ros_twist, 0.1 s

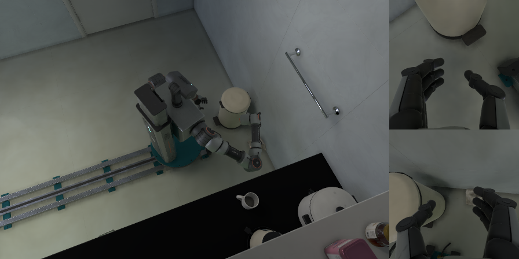R 564 -293 428, 59 1 -80, -12 -99 -10, 74, tips 0 -47 145, 23 46 147, 0 45 147, -23 46 147. L 429 160 174, 37 -33 -87, -81 -57 -13, 40, tips 0 30 145, 23 -28 147, 0 -28 146, -23 -28 146. Base. Camera -379 -698 2329, 25 31 -92, 78 -63 1

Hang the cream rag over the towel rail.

right_twist: {linear: {x: -0.020, y: -0.074, z: -0.215}, angular: {x: -0.04, y: 0.14, z: -0.08}}
right_gripper: {position: 0.076}
right_thumb: {thumb_x: 0.000, thumb_y: 0.000, thumb_z: 0.000}
right_index: {index_x: 0.000, index_y: 0.000, index_z: 0.000}
right_middle: {middle_x: 0.000, middle_y: 0.000, middle_z: 0.000}
right_ring: {ring_x: 0.000, ring_y: 0.000, ring_z: 0.000}
left_twist: {linear: {x: 0.000, y: 0.000, z: 0.000}, angular: {x: 0.00, y: 0.00, z: 0.00}}
left_gripper: {position: 0.040}
left_thumb: {thumb_x: 0.000, thumb_y: 0.000, thumb_z: 0.000}
left_index: {index_x: 0.000, index_y: 0.000, index_z: 0.000}
left_middle: {middle_x: 0.000, middle_y: 0.000, middle_z: 0.000}
left_ring: {ring_x: 0.000, ring_y: 0.000, ring_z: 0.000}
cmd_vel: {linear: {x: 0.000, y: 0.000}, angular: {z: 0.00}}
